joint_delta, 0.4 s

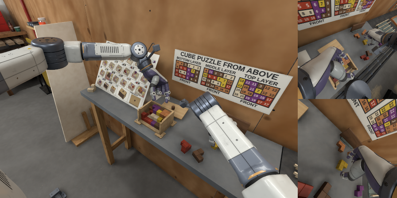R joints 67 28 -74 83 30 -87 59, 665 -183 46, -5 -26 -97, 98 -20 0, 35, tips 15 12 124, 15 81 126, 6 44 74, -10 40 66, -22 39 60. L joints 89 31 -96 65 126 -63 25, 620 71 145, -57 -52 -63, -82 35 45, 35, tips 15 -12 125, 15 -82 126, 6 -44 74, -10 -40 66, -21 -39 59. Torso joints 705. Camera 198 -224 516, 62 53 -59, 65 -76 0

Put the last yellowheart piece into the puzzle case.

R507502489501507504506499t500500500i500500500m500500499l500500500 L424450577311649352501499t500500500m500500500r500500500l500500500
